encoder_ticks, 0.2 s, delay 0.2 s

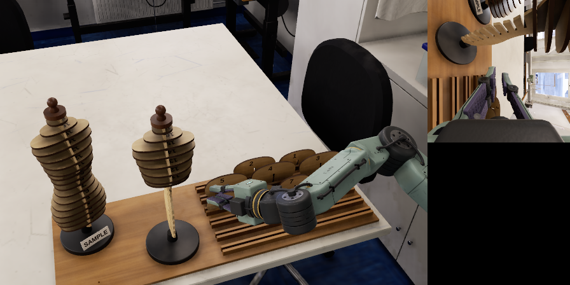R joints -48 108 -80 100 47 -96 9, 248 663 193, 48 75 -45, 42 26 87, 12. Torso joints 617. Base. Camera -487 493 950, 76 18 -62, 23 -97 0
1497,3282,1136,3184,2579,955,2146,12,617,0,0,2048

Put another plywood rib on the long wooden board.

1416,3333,1037,3193,2448,912,2164,12,617,0,0,2048
